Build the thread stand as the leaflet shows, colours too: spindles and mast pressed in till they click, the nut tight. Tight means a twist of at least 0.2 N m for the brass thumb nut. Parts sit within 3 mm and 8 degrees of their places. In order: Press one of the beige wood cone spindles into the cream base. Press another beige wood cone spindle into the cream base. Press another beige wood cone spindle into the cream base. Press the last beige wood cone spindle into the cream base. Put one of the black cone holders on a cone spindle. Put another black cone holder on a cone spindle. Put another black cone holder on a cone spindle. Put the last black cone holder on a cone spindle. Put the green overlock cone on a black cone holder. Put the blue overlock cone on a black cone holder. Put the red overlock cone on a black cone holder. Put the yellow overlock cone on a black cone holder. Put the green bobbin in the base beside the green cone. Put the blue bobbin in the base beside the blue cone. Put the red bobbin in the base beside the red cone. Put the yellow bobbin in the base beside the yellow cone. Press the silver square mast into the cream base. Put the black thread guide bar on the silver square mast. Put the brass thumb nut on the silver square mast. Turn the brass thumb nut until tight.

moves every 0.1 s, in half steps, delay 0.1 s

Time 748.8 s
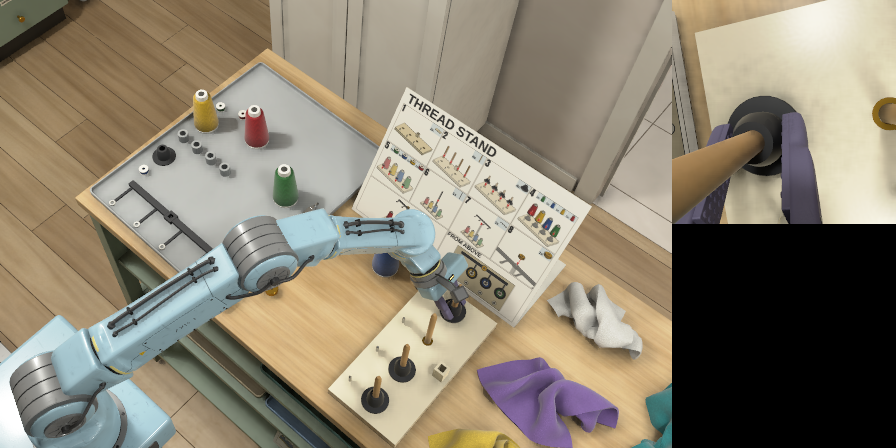C558 R566858424546579460434500425030e479778412

hold
hold
R500502500500500500516
hold
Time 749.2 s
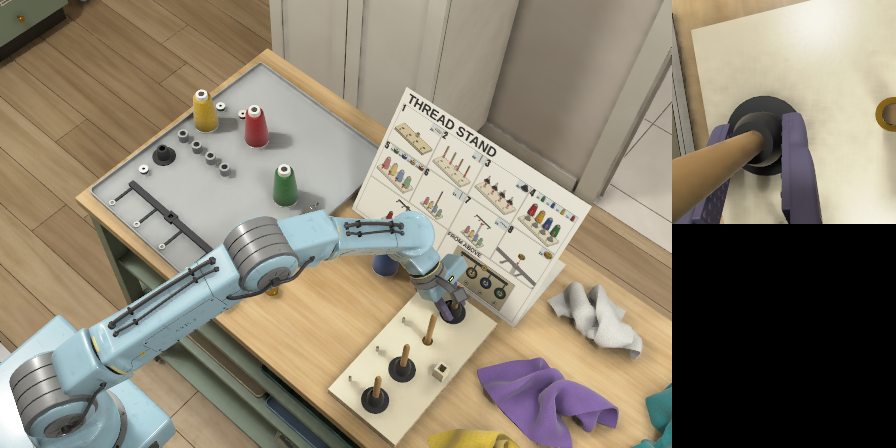C558 R566859424547579460434500425030e479779412

hold
hold
R500494500
R498472498
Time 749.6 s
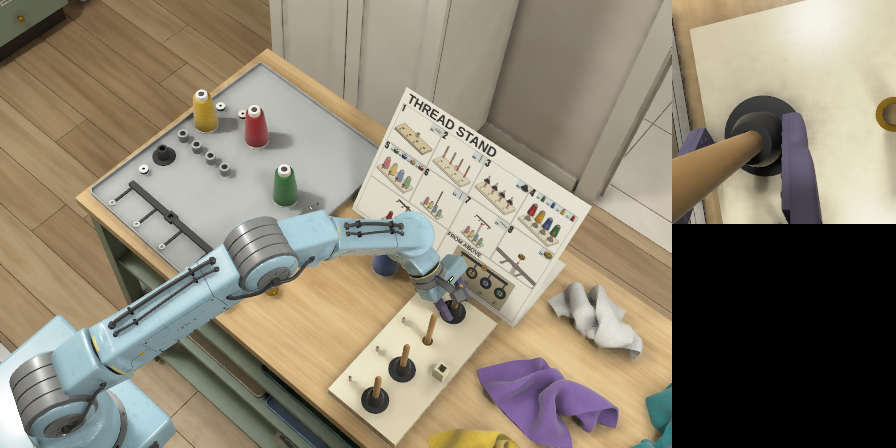C558 R566859424547579460434500425046e479779412

R495444497e491466483
R495416497
R494402499
R478400514
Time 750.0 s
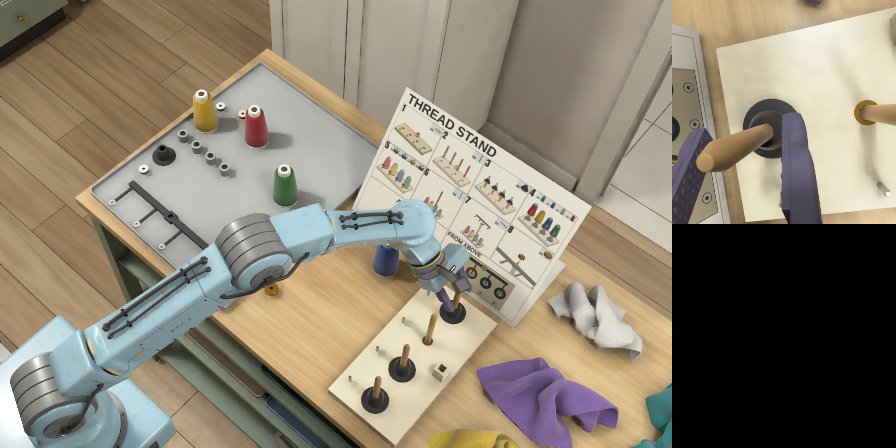C558 R565845424547579460434500425046e477772409

R458414527
R436448543
R418478554
R408498559
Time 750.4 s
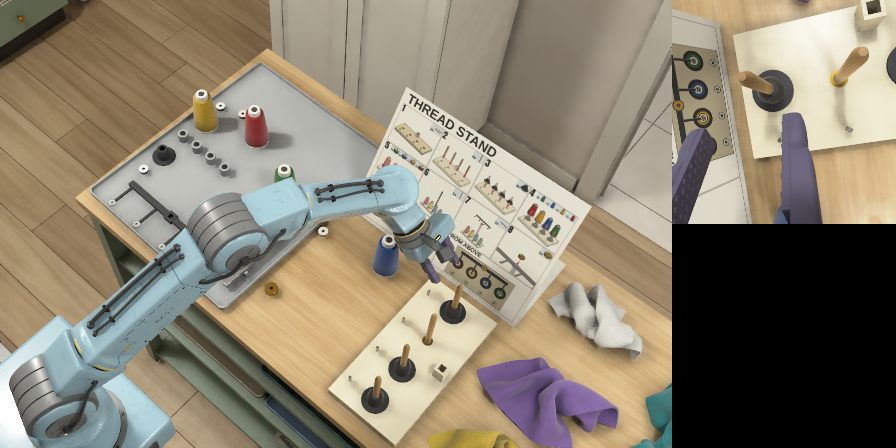C558 R554829431547579460434501425046e468760410

R408502559
R408504559
R410506559
R410506557
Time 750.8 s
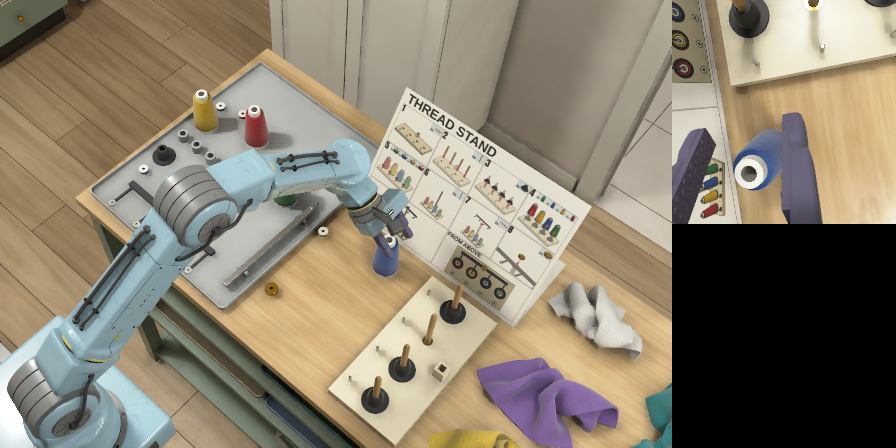C558 R534830444547579460434501425046e456752417

R408506559e461484524
R406506560
R410506559
R412504559
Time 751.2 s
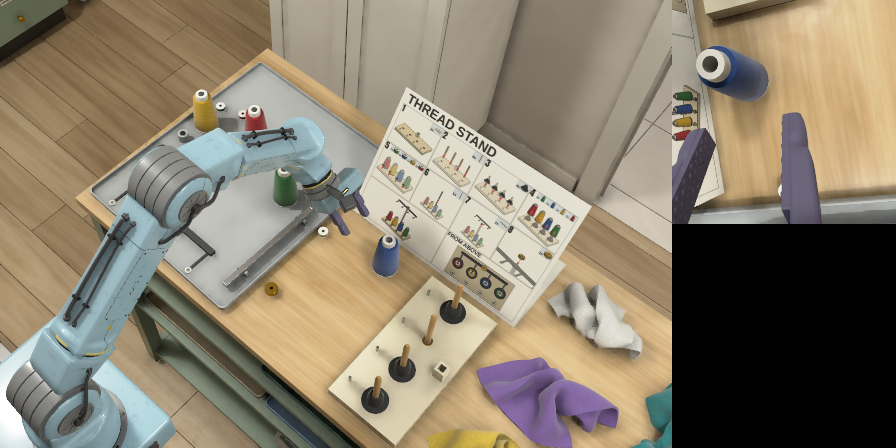C558 R513831457547579460434501425046e447748422

R412502559
R408504559
R408506557
R408506556
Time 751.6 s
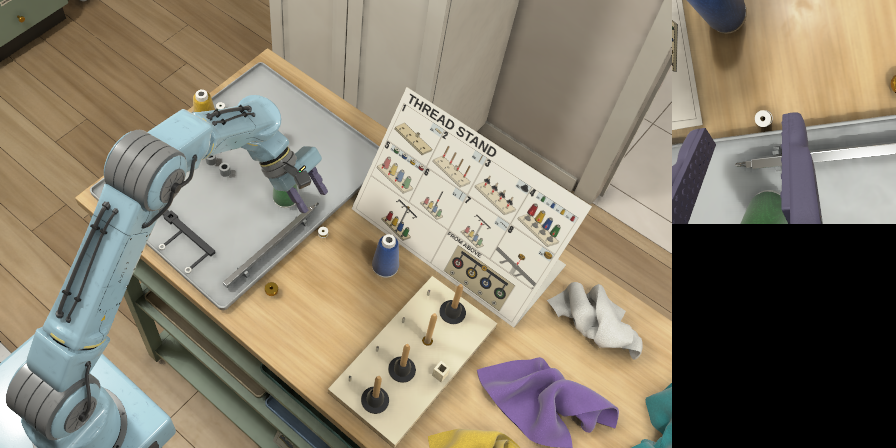C558 R493832470547579460434501425046e437747429

R410504555
R410506557
R410510557
R410514557
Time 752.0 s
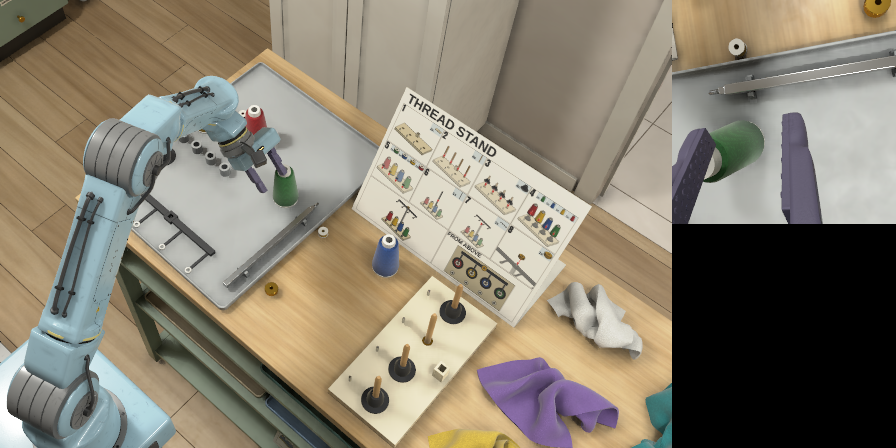C558 R473833482547579460434501425046e428749436

R410520559
R414522558
R412524559e466538542
R410526559
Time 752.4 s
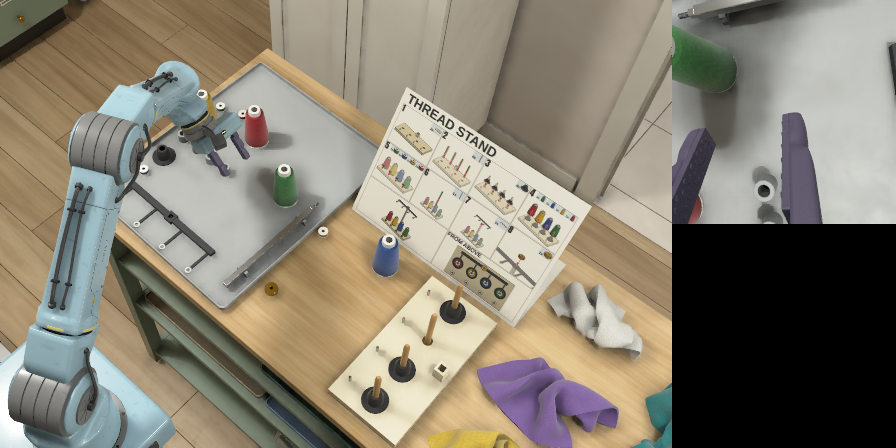C558 R453837495547579460434500425046e419755445

R410528559
R410526559
R410524559
R414524557
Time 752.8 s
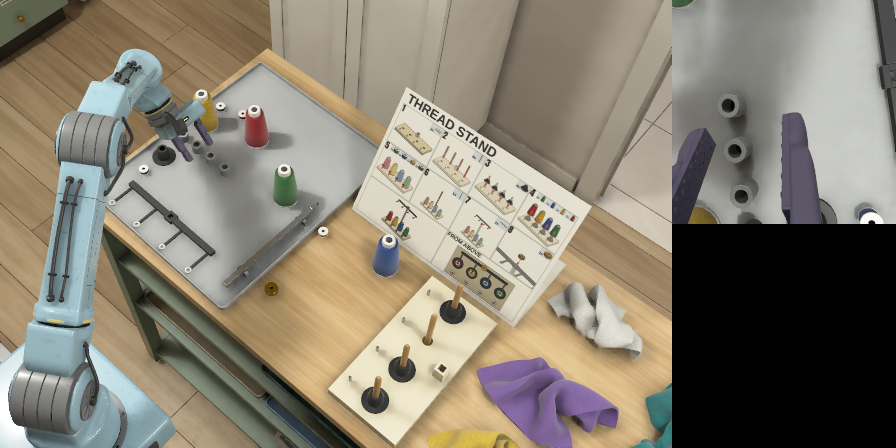C558 R433843508547579460434500425046e409765455

R418524554
R426526546
R441526538
R467528522
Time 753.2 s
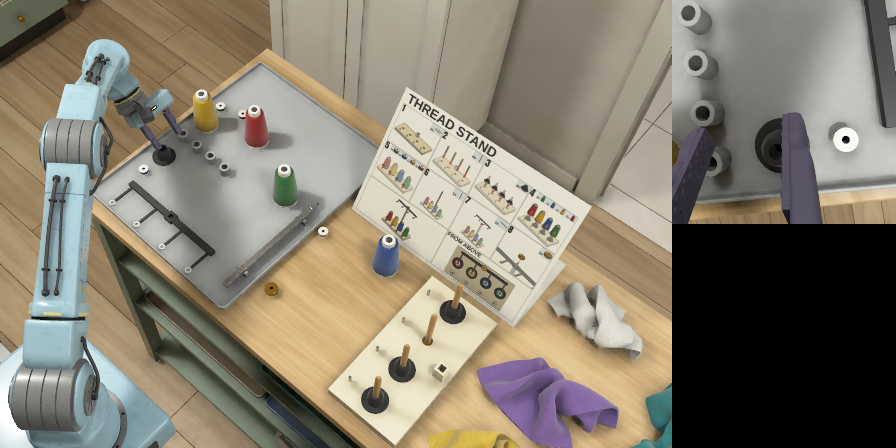C558 R416849519547579460434500425046e397778463

R489526506
R500516500
hold
hold
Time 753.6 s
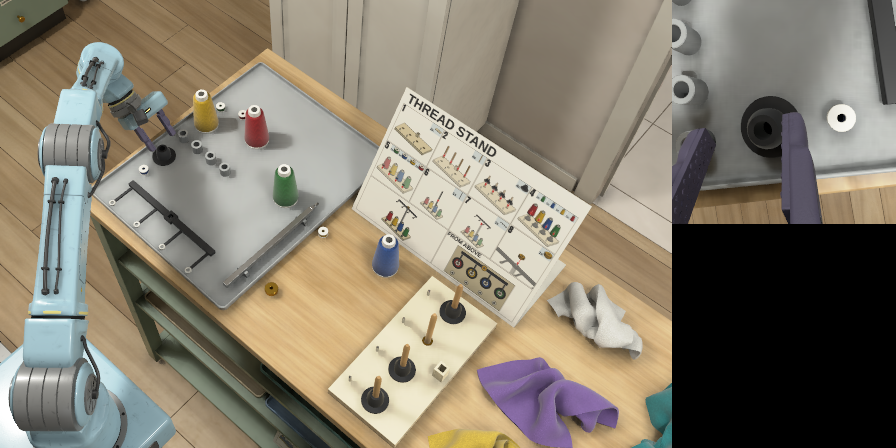C558 R413853521547579460434500425046e394784465

hold
R502516498
R504532497
R504538499
R502532502
